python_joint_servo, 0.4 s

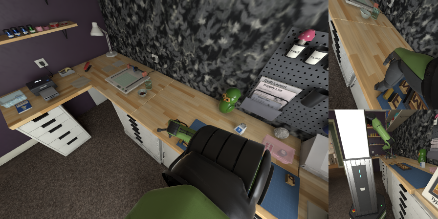R joints -19 34 105 -68 71, 353 -403 843, -1 4 -100, 59 -80 -4, 46, tips 15 4 125, 16 88 126, 6 43 75, -10 40 66. Torso joints 831. Base. Head -48 50. Camera 101 -58 1582, 43 -48 -77, -74 -67 0
arm.servo_j([-0.339, 0.599, 1.835, -1.193, 1.234])
arm.gripper.move(0.046)
arm.move_thumb(0.015, 0.004, 0.125)
arm.move_index(0.016, 0.088, 0.126)
arm.move_middle(0.006, 0.043, 0.075)
arm.move_ring(-0.010, 0.040, 0.066)
torso.move(0.831)
base.move(0.000, 0.000, 0.000)
head.move(-0.837, 0.871)

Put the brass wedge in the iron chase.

arm.servo_j([-0.411, 0.659, 1.920, -1.349, 1.482])
arm.gripper.move(0.036)
arm.move_thumb(0.015, 0.013, 0.124)
arm.move_index(0.016, 0.079, 0.126)
arm.move_middle(0.006, 0.043, 0.073)
arm.move_ring(-0.010, 0.040, 0.064)
